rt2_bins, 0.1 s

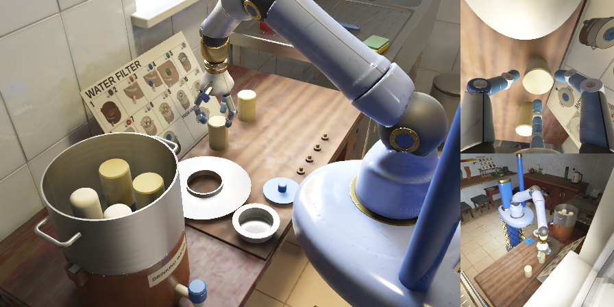R 600 -63 111, 0 -1 -100, 100 -9 0, 65, tips 0 -41 146, 35 20 147, -35 21 146. Base. Camera -148 672 805, 54 -57 -62, -73 -68 -1

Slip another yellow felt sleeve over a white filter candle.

0 128 128 126 128 128 128 137 128 128 128 128 128 128 128 128 128 128 128 128
